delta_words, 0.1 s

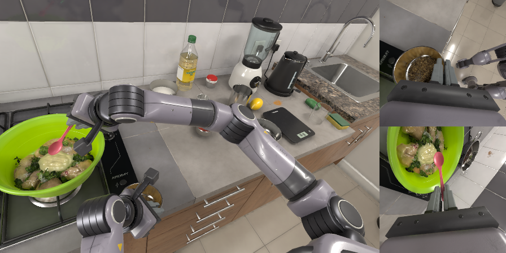R -219 391 384, -68 65 34, -73 -65 -21, 11. L 2 538 242, 43 79 43, 69 2 -72, 8. Camera 624, 12 68 72, 99 -17 0

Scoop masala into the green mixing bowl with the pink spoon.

R right 39 up 2 away 1 tipnear 7 cw 5 tipright 5 close 11 L right 0 tipaway 0 close 8
